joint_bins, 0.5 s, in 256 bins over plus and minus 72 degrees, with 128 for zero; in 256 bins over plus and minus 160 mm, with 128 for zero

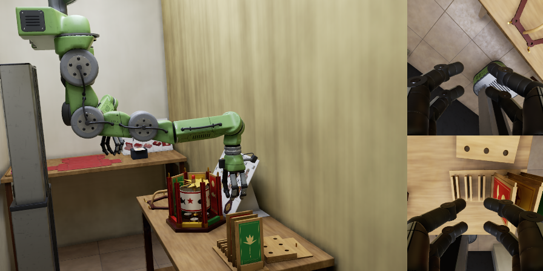R joints 4 3 66 24 143 113 -131, 566 -224 223, 0 1 -100, 1 -100 -1, 22, tips 18 -19 147, 18 19 147, -18 19 146, -18 -19 146. L joints 70 -16 77 46 128 138 -168, 222 592 287, -1 0 -100, 71 -71 0, 30, tips 18 23 147, 18 -23 147, -18 -23 147, -18 23 147. Torso joints 847. Base. Camera 54 -1531 642, 30 94 -14, 95 -31 -6

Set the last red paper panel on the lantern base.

139 136 118 125 132 120 121 45 128 128 128 128 128 128 128 128 128 128 128 128 128 128 128 128 128 128 128 61 128 128 128 128 128 128 128 128 128 128 128 128 128 128 128 128
